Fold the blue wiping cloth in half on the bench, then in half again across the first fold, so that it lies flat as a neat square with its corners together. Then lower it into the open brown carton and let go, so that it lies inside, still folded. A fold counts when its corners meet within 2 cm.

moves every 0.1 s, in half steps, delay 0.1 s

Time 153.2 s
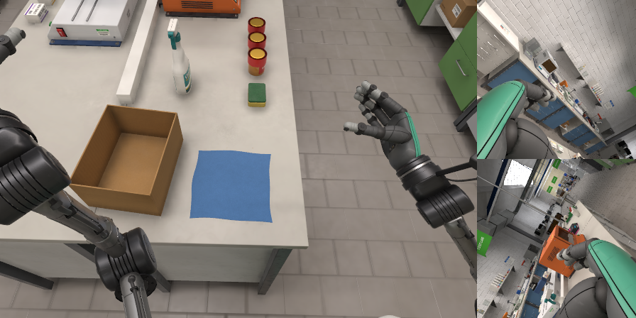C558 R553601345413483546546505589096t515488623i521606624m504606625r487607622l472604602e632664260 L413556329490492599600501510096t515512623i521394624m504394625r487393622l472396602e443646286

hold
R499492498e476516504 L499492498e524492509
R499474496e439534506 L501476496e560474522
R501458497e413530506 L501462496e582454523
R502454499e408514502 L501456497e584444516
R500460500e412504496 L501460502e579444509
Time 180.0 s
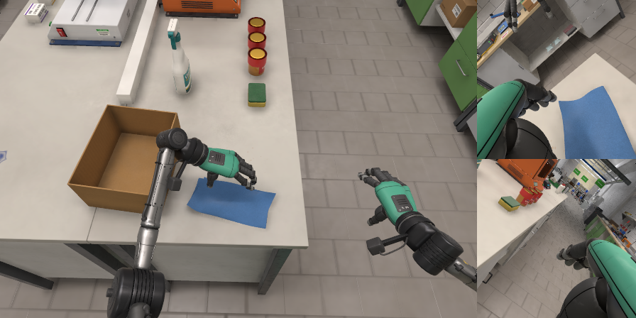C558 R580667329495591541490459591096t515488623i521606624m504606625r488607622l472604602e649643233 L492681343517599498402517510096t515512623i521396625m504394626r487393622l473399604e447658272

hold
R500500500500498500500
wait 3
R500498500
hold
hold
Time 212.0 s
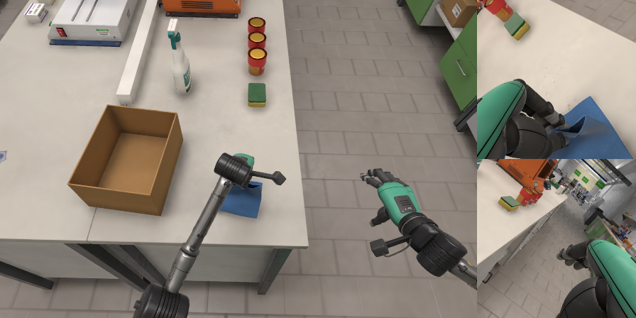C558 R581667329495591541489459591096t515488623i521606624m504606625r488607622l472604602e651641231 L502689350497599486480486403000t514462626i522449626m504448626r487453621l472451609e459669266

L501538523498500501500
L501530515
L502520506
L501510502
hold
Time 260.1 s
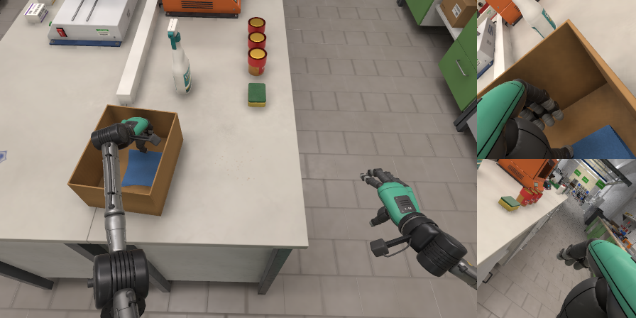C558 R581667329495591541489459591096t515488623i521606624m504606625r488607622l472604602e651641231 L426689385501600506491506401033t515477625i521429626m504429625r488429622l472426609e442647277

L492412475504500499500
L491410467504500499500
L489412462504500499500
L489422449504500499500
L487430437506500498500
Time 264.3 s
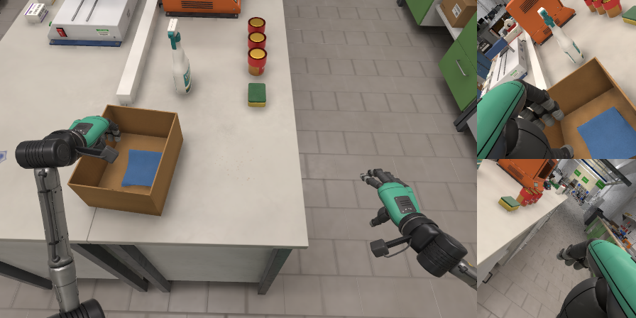C558 R581667329495591541489459591096t515488623i521606624m504606625r488607622l472604602e651641231 L420651355502599516491516402033t515477625i521429626m504429625r488429622l472426609e424655255

L522554558490500501500
L523568555490500501500
L520580546490500501500
L516586535490500501500
L513590525490500501500
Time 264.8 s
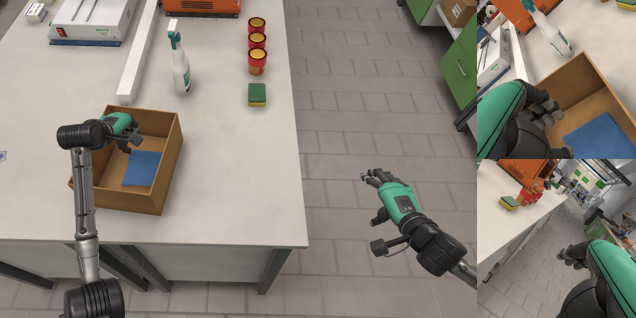C558 R581667329495591541489459591096t515488623i521606624m504606625r488607622l472604602e651641231 L425667368501600506491506401033t515477625i521429626m504429625r488429622l472426609e431653265

L509592520490500501500
L506586513492500503500
L503576508496500501500
L501562504498500501500
L501548502
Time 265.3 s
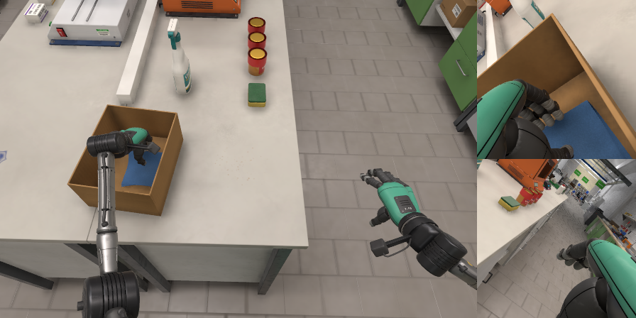C558 R581667329495591541489459591096t515488623i521606624m504606625r488607622l472604602e651641231 L427691373500600497491497400033t515477625i521429626m504429625r488429622l472426609e437655269

L500534500
L500520500
L500510500
hold
Li500500499
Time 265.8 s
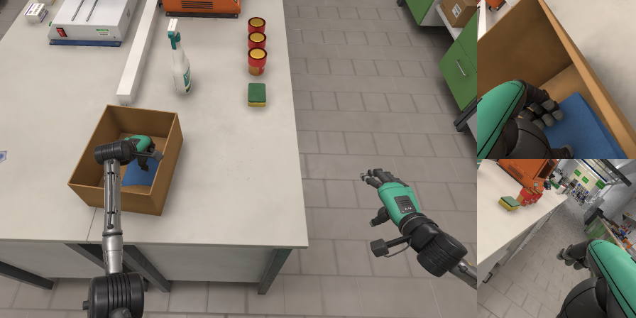C558 R581667329495591541489459591096t515488623i521606624m504606625r488607622l472604602e651641231 L427698373500600498491498400033t515477625i521429626m504429625r488429622l472426609e438656269

hold
Lr499500499
hold
hold
hold
Li500501501
Lr501500501
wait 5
Li500501499
hold
hold
Lr499500499
hold
hold
hold
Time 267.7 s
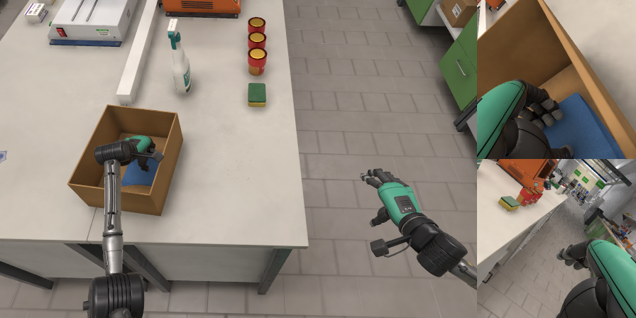C558 R581667329495591541489459591096t515488623i521606624m504606625r488607622l472604602e651641231 L428699373500600497491497400033t515477625i521429625m504429625r487429622l472426609e438656269

Lr501500501
Li501500501
hold
hold
hold
hold
Lr499500500
Li499500500
hold
Li499500499r500500499
hold
hold
hold
L500500500i501500500r500500501
hold
hold
Li500500501
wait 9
Li500500499r501500499
hold
hold
hold
Lr499500501
Li500500501
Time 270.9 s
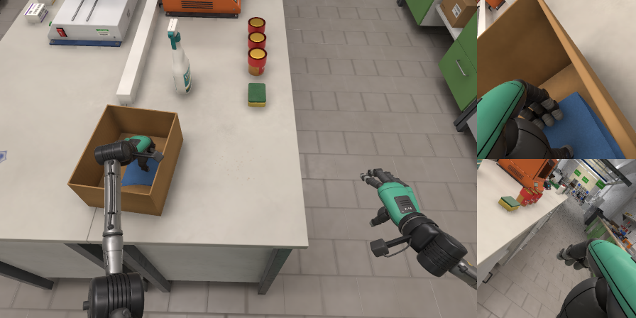C558 R581667329495591541489459591096t515488623i521606624m504606625r488607622l472604602e651641231 L428699373500600497491497400033t515477625i521429625m504429625r488429622l472426609e439656269

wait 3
L501500504
L501500508
L501500510i500499500
L501498510
L501498510
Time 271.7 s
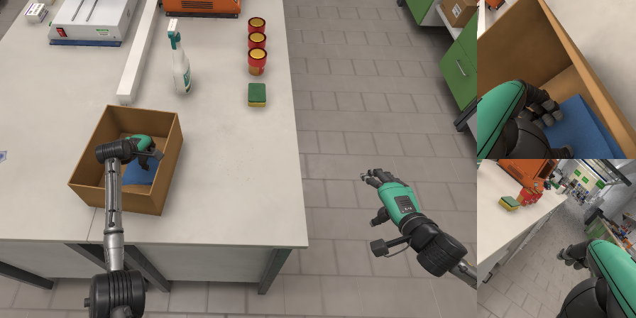C558 R581667329495591541489459591096t515488623i521606624m504606625r488607622l472604602e651641231 L428699375500600497491497400033t515477625i521430626m504429625r487429622l472426609e439655270

L501500510
L501498508500500500500
L500498506
hold
hold
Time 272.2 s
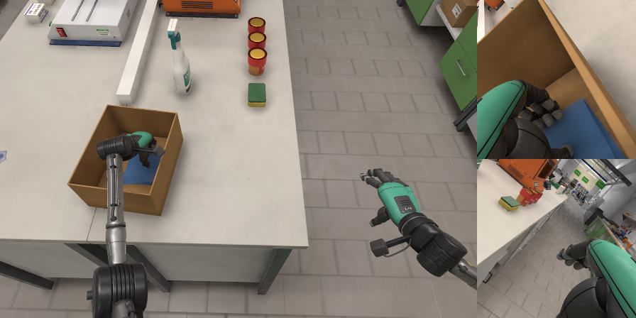C558 R581667329495591541489459591096t515488623i521606624m504606625r488607622l472604602e651641231 L428699377500600497491497400034t515477625i521429626m504429625r487429622l472426609e441652273

hold
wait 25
L500494500
L500486500
L499484496
L497490492
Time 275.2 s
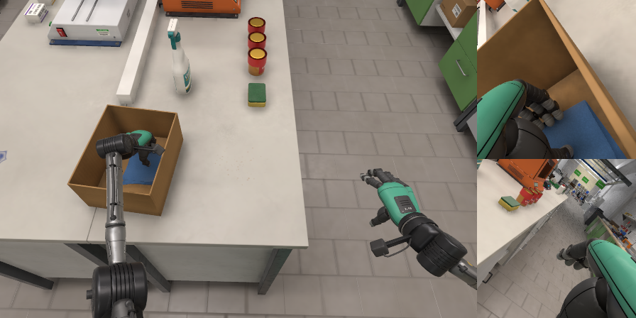C558 R581667329495591541489459591096t515488623i521606624m504606625r488607622l472604602e651641231 L428697377500600497491497400034t515477625i521429626m504429625r487429622l472426609e440652273

L496502489
L497510491
L498514494
L499512498
L502510499
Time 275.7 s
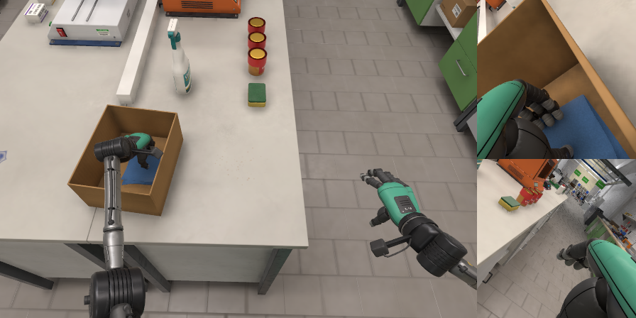C558 R581667329495591541489459591096t515488623i521606624m504606625r488607622l472604602e651641231 L427698375500600497491497400034t515477625i521429626m504429625r487429622l472426609e439654271

L500506500
L500502500
L501500502i500501500
hold
hold
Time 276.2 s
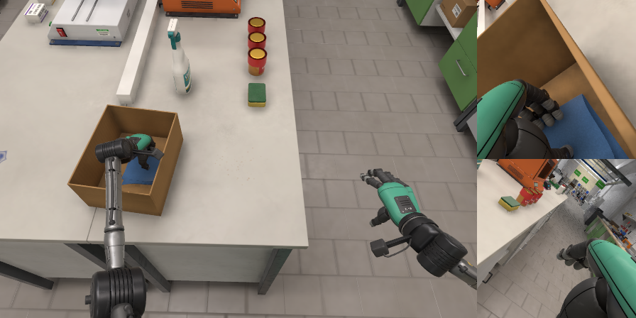C558 R581667329495591541489459591096t515488623i521606624m504606625r488607622l472604602e651641231 L427699375500600497491497400033t515477625i521429626m504429625r487429622l472426609e440654271

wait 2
L501500504
L501500508i500499500
L501500510
L501500510m500499500
L501500510
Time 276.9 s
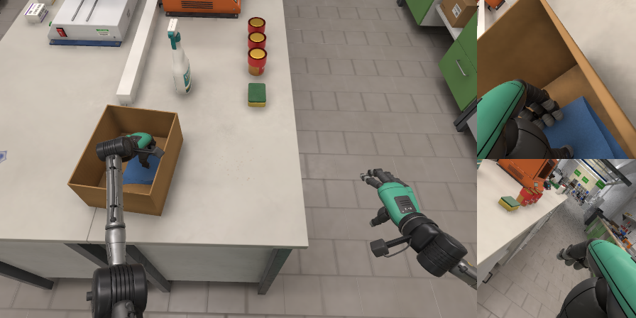C558 R581667329495591541489459591096t515488623i521606624m504606625r488607622l472604602e651641231 L427699377500600497491497400033t515477625i521429626m504429625r487429622l472426609e441653273

L501500510
L501500510
L501498508
hold
hold
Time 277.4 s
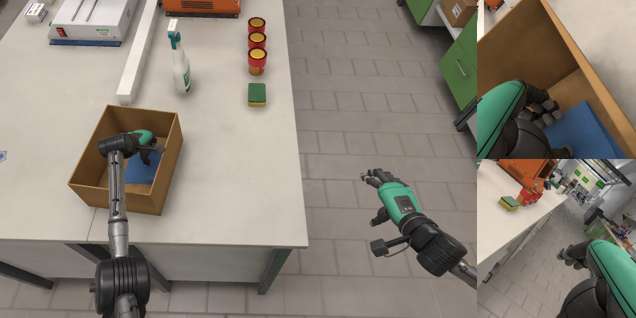C558 R581667329495591541489459591096t515488623i521606624m504606625r488607622l472604602e651641231 L428700379500600497491497400034t515477625i521429626m504429625r487429622l472426609e442650276

hold
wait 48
L500484500
L500468500
L497452497
L496438493502500499500
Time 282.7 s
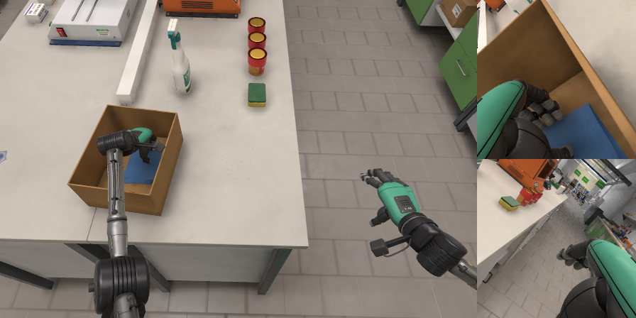C558 R581667329495591541489459591096t515488623i521606624m504606625r488607622l472604602e651641231 L428696380500600497491497400034t515477625i521429626m504428625r487429622l472426609e442649275

L494422489506500500500
L494412487508500499500
L492408482508500497500
L492406475508500499500
L486410460510500499500
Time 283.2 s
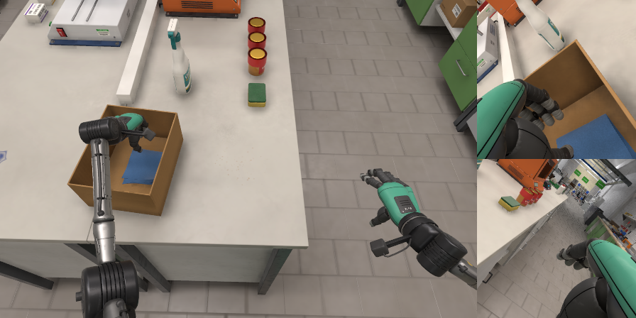C558 R581667329495591541489459591096t515488623i521606624m504606625r488607622l472604602e651641231 L426675377501600503491503400034t515477625i521429626m504428625r487429622l472426609e436649272

L484418446510500499500
L480430435510500499500
L480442429509500497500
L481456432508500497500
L482468443506500498500
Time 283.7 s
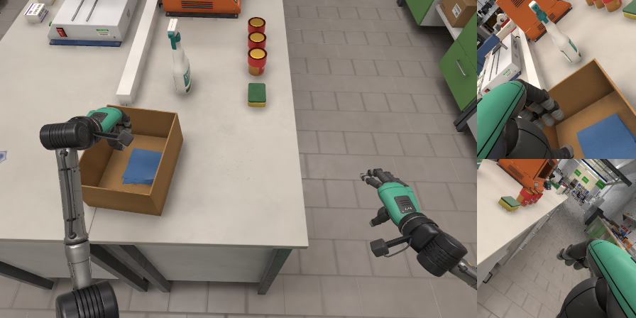C558 R581667329495591541489459591096t515488623i521606624m504606625r488607622l472604602e651641231 L422654362501599513492513401034t515477625i521429626m504428625r487429622l472426609e427653261

L486480454504500499500
L490486465504500499500
L494494481
hold
hold
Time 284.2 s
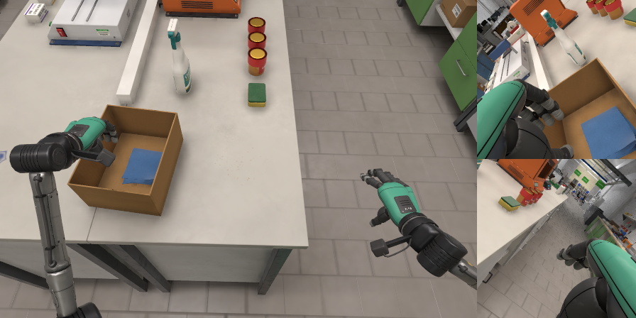C558 R581667329495591541489459591096t515488623i521606624m504606625r488607622l472604602e651641231 L419649351502598518492518402034t515477625i521429626m504428625r487429622l472426609e423656253

hold
hold
hold
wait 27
L501506515498500501500
L504516530496500501500
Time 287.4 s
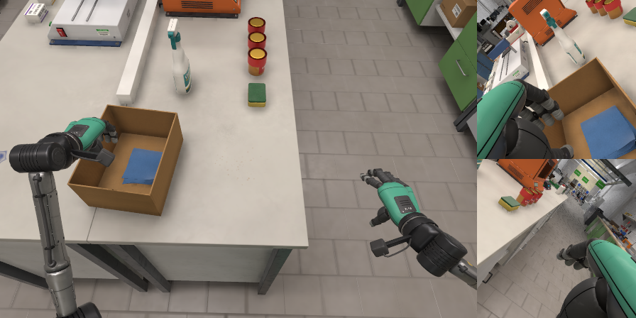C558 R581667329495591541489459591096t515488623i521606624m504606625r488607622l472604602e651641231 L419649351502598518492518402034t515477625i521429626m504428625r487429622l472426609e423656253

L507524544494500500500
L506532555494500500500
L508542561494500500500
L509554563492500501500
L507562559491500503500
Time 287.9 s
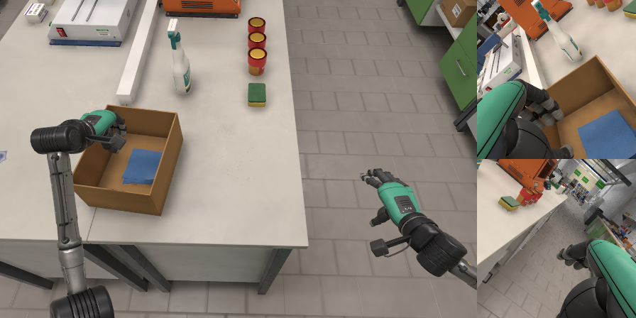C558 R581667329495591541489459591096t515488623i521606624m504606625r488607622l472604602e651641231 L421657364502599512492512401034t515477625i521429626m504428625r487429622l472426609e427652262

L507568552492500503500
L508576542492500501500
L507580533492500501500
L505582528492500503500
L505582521492500503500
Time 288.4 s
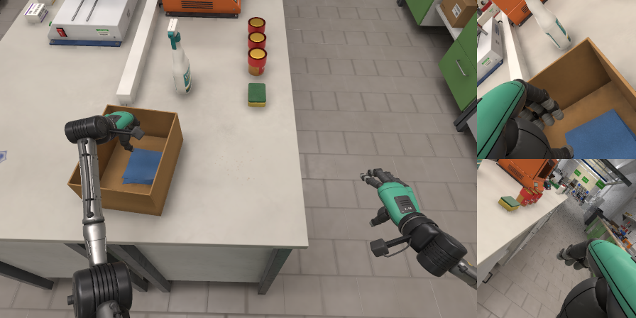C558 R581667329495591541489459591096t515488623i521606624m504606625r488607622l472604602e651641231 L422676376501600502491502400034t515477625i521429626m504428625r487429622l472426609e435648272

L505576513494500502500
L503568508496500501500
L501554504
L501542502
L500530500
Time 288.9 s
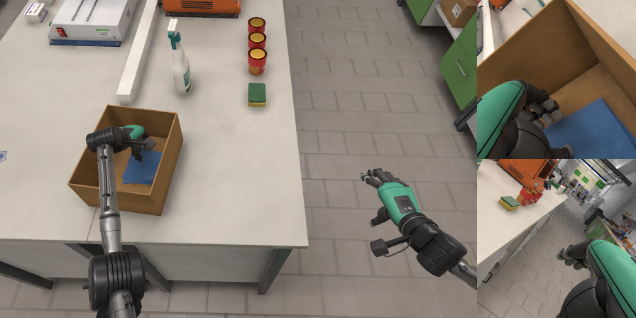C558 R581667329495591541489459591096t515488623i521606624m504606625r488607622l472604602e651641231 L423695380500600497491497400034t515477625i521429626m504428625r487429622l472426609e440646277

L500516500
L500506500
L499502498
L501500496
L500500494
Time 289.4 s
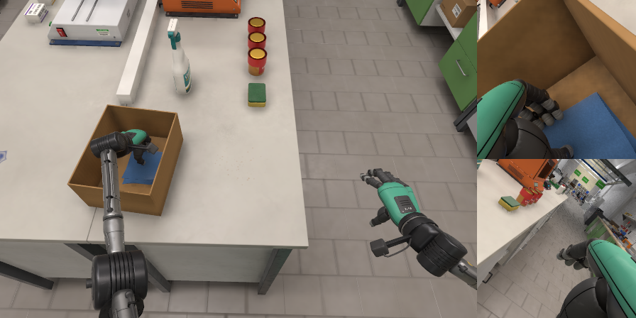C558 R581667329495591541489459591096t515488623i521606624m504606625r488607622l472604602e651641231 L423700380500600497491497400034t515477625i521429626m504428625r487429622l472426609e441647277

L499498492
L499498492
L501500491
L501500491
L499500492
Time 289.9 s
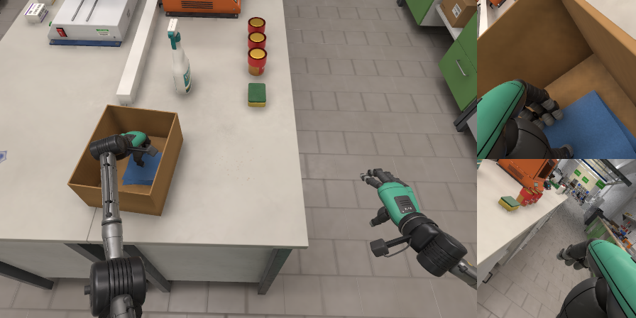C558 R581667329495591541489459591096t515488623i521606624m504606625r488607622l472604602e651641231 L423699378500600497491497400034t515477624i521429626m504428625r487429622l472426609e440650274

Lm500501500
hold
hold
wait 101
L499478498500496500500
L499456496500492500500
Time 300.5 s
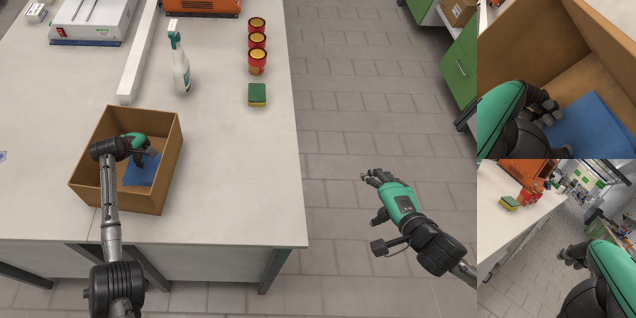C558 R581667329495591541489459591096t515488623i521606624m504606625r488607622l472604602e651641231 L423700377500600497491497400033t515477624i521429626m504429625r487429622l472426609e439651273

L495450491500484500500
L494456489500476500500
L494468487502470499500
L494478487502466499500
L493486486500464500500
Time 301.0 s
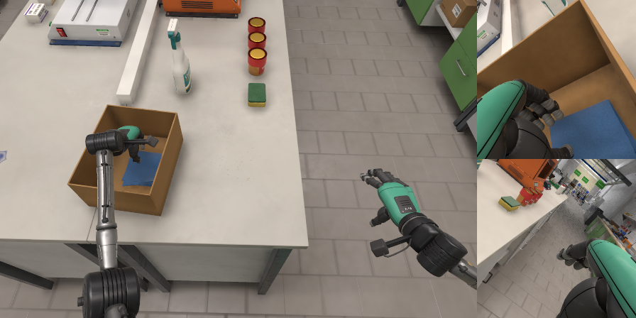C558 R581667329495591541489459591096t515488623i521606624m504606625r488607622l472604602e651641231 L422689375500600498509498400033t515477624i521429626m504429625r487429622l472426609e437653270

L494492487500466500500
L494496487500466500500
L495496487500466500500
L495496487500464500500
L495498487500464500500
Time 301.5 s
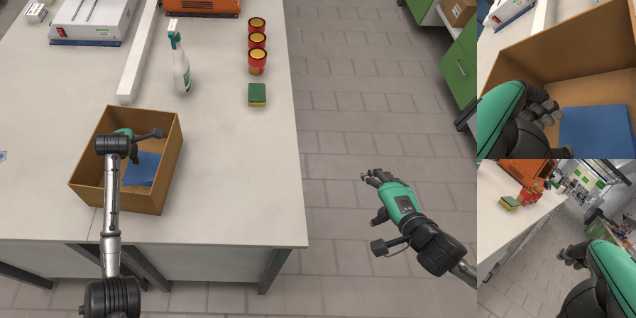C558 R581667329495591541489459591096t515488623i521606624m504606625r488607622l472604602e651641231 L420686371501600499542499409033t515477624i521429626m504429625r487429622l472426609e437657267

L497498486500466500500
L498498488500466500500
L498498488498466501500
L498500488498466501500
L498500488500466500500
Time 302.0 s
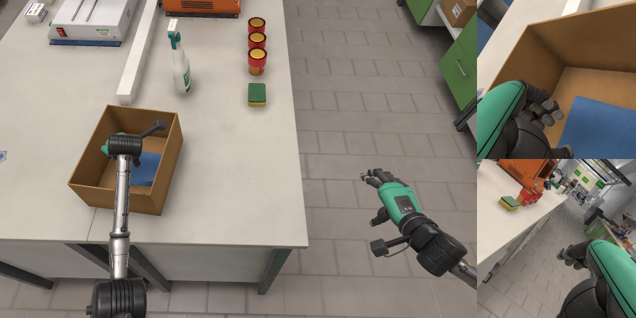C558 R581667329495591541489459591096t515488623i521606624m504606625r488607622l472604602e651641231 L419686367501600500569500428033t515477624i521429626m504429625r487429622l472426609e440659267

L498500488500464500500
L500500487498464501500
L500500487498466501500
L498500488498466501500
L500502487498466501500
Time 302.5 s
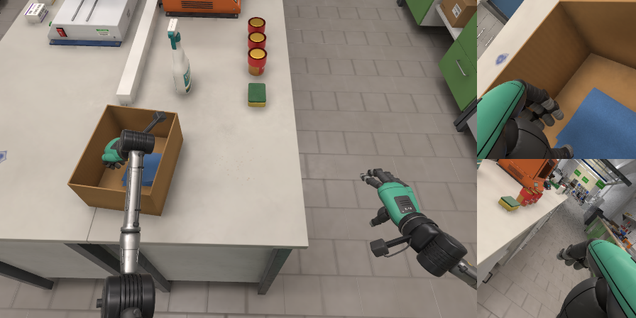C558 R581667329495591541489459591096t515488623i521606624m504606625r488607622l472604602e651641231 L419686364500600500589500455033t515477624i521429626m504429625r487429622l472426609e444659270

L500502487500464500500
L500504487499464498500
L500504487497466499500
L500504487496466501500
L502506489496466501500
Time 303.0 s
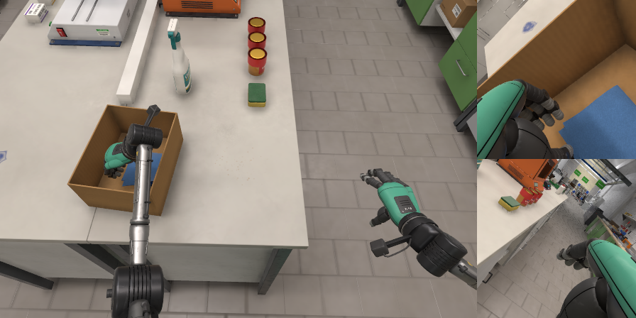C558 R581667329495591541489459591096t515488623i521606624m504606625r488607622l472604602e651641231 L418686361501600500599499487033t515477624i521429626m504429625r487429622l472426609e448657274

L502508489496466499500
L504514488496468499500
L504520488494470500500
L505524490494476500500
L508528493494482500500
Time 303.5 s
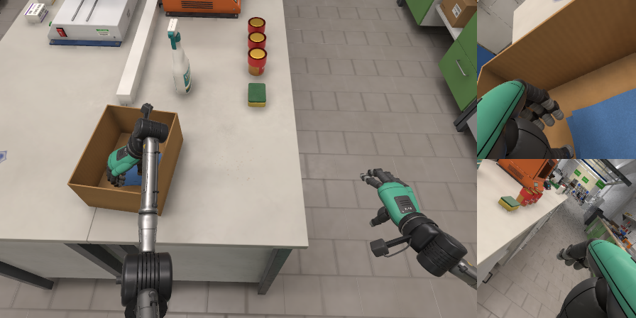C558 R581667329495591541489459591096t515488623i521606624m504606625r488607622l472604602e651641231 L419690357501600496598500519033t515477624i521429626m504429625r487429622l472426609e453652279

L506528494496488499500
L505522496497492499500
L503514497
hold
L500500500
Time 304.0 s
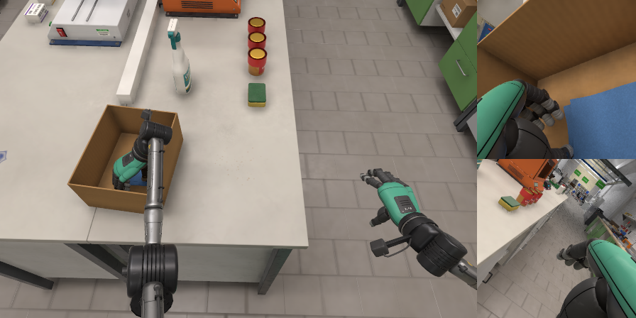C558 R581667329495591541489459591096t515488623i521606624m504606625r488607622l472604602e651641231 L420696356502600493596500529033t515477624i521429626m504429625r487429622l472426609e456649281

hold
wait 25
L496502501500496500500
L492504501501494502500
L494506500501494502500
L497510499
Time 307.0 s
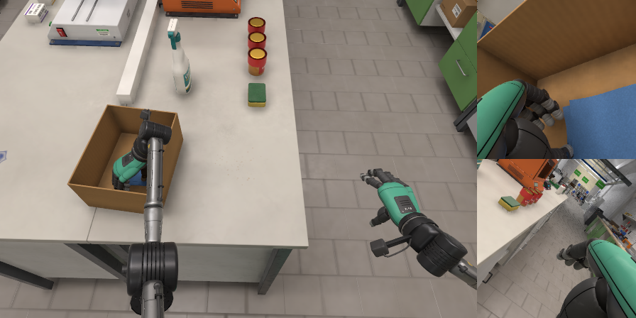C558 R581667329495591541489459591096t515488623i521606624m504606625r488607622l472604602e651641231 L420697356501600493595501531033t515477624i521429626m504429625r487429622l472426609e456648282

L500510500
L500510500
L500508500
L500508500
L500508500
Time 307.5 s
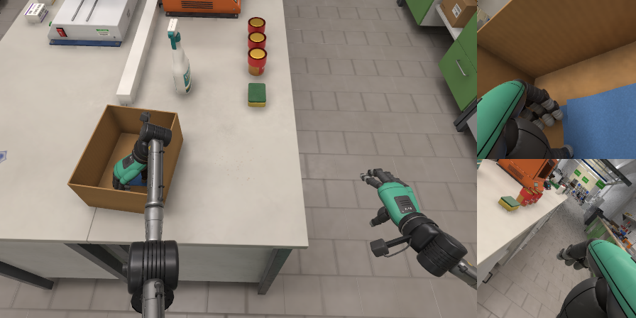C558 R581667329495591541489459591096t515488623i521606624m504606625r488607622l472604602e651641231 L419699356501600493594501533033t515477624i521429626m504429625r487429622l472426609e456647283

L500500500
hold
hold
hold
hold
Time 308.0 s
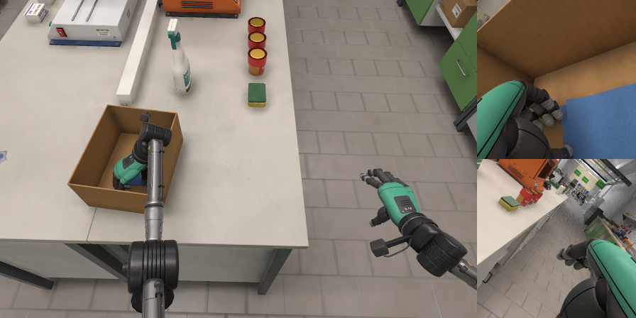C558 R581667329495591541489459591096t515488623i521606624m504606625r488607622l472604602e651641231 L419699356501600494594501533033t514477624i521429626m504429625r487429622l472426609e456647283

Lt501501500
hold
Lt501501500
hold
Lt502500500
hold
L500500500
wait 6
Lt501501501
hold
hold
hold
hold
Lt501501500
hold
hold
hold
hold
L500502500t501501499
hold
L500504500
hold
Lt501500501
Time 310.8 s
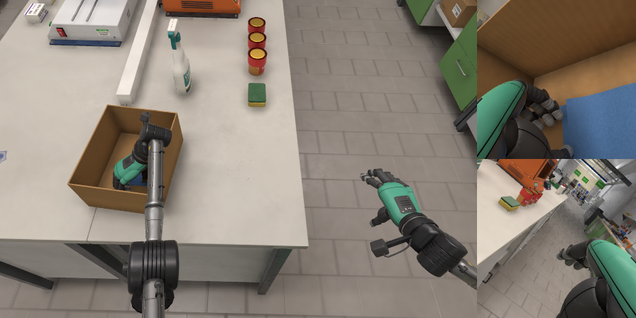C558 R581667329495591541489459591096t515488623i521606624m504606625r488607622l472604602e651641231 L419699356501600494594501533034t515478624i521429626m504429625r487429622l472426609e456647283

L500504500t501499501i500502500r500504500l500504500
Lt501494499i500505499m500502499r500506500l500506500
Lt501491498i500507498m500503499r500506500l500506500
Lt501494499i500504499l500504500
Lt500499500i500501500m500501500
Li500499501m500500501r500501500
Lt500502501l500501500
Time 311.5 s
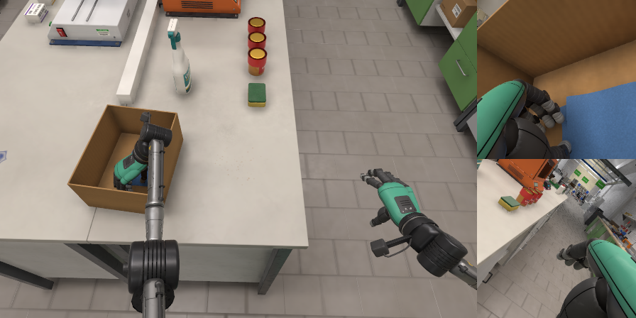C558 R581667329495591541489459591096t515488623i521606624m504606625r488607622l472604602e651641231 L419700356501600494594501533025t515473623i521434625m504432625r487436622l472434609e457647283

Lr500501500
Lm500501500r500502500l500502500
hold
Lm500501500
Lm500501500r500501500l500501500
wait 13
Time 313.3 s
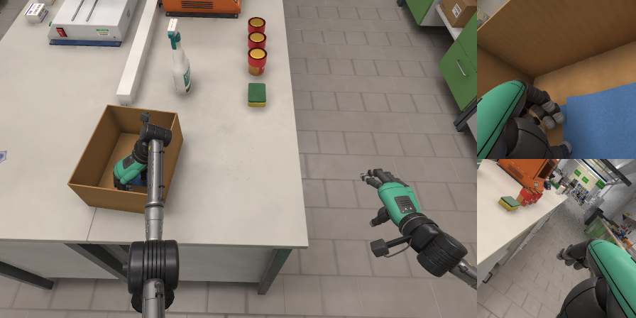C558 R581667329495591541489459591096t515488623i521606624m504606625r488607622l472604602e651641231 L419699356501600494594501533024t515473624i521434625m504433625r487439622l472436609e456647283

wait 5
Lt500503500i500498500m500499500r500498500l500498500
Lt500506501i500494501m500495501r500492500l500492500
Lt500508500i500491500m500492500r501491500l500488500
Lt500509501i500492500m500492500r501490500l500488500
Lt501509501i500493500r500492500
Lt501508501i500495500m500498500
Li500499501
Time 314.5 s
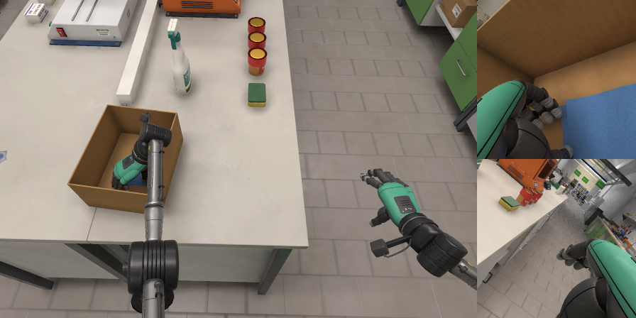C558 R581667329495591541489459591096t515488623i521606624m504606625r488607622l472604602e651641231 L419700356501600494594501533039t514479624i521425625m504424625r488426622l472422609e456647283

L502504499t501507500i500501500
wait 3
Lt501504501
hold
hold
Lt501503501
L500500500
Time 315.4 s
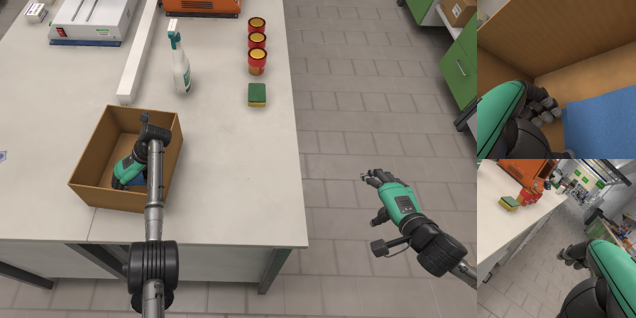C558 R581667329495591541489459591096t515488623i521606624m504606625r488607622l472604602e651641231 L419699356501600494594501533044t515483624i521424625m504424625r487424622l472422609e456647283

L500492500
L500490500
Lt500500499
Lt499497499
hold
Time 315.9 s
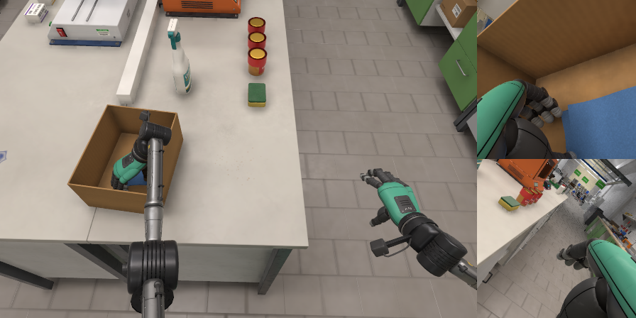C558 R581667329495591541489459591096t515488623i521606624m504606625r488607622l472604602e651641231 L419698356501600493594501533046t516485625i521424625m504424625r487424622l472422609e456647283

hold
Lt500499500
hold
Lm500501500r500501500l501501500
L505498502501500497500t500495500i500504500m500505500r500506500l501505500
L510496505502498493500
L510496505502496493500t500495500i500504500m500504500l500504500
L505500502501498496500t500498500i500501500m500501500r500504500l500505500
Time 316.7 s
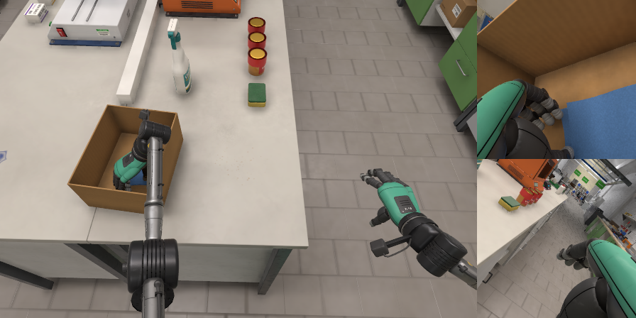C558 R581667329495591541489459591096t515488623i521606624m504606625r488607622l472604602e651641231 L420698357504600494594498534036t515479624i521428625m504428625r487429622l473426609e456646283

L501504502t500494499i500503500m500502500r500504500l500505500
L500506500t500499500i501500500m500501500r500499500l500499500
L500508500t500495499i500502499m500502499
L500508500t500502500i500500501m501500500
L500504500i500500501m500499500
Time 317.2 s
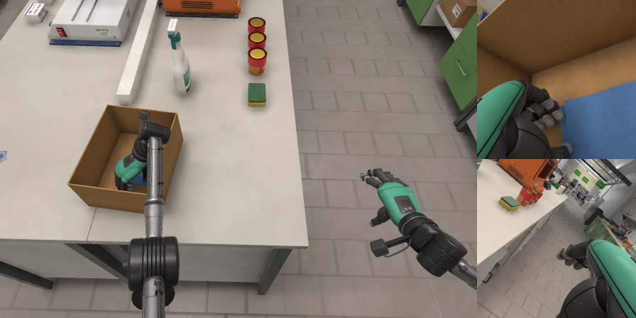C558 R581667329495591541489459591096t515488623i521606624m504606625r488607622l472604602e651641231 L421699357505600494594497534028t515474624i521430625m504431625r487430622l473428609e457645284

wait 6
Li500499499
hold
hold
Li500499500r500502500l500502500
Lt500496500i500501501m500501500r500505500l500505500
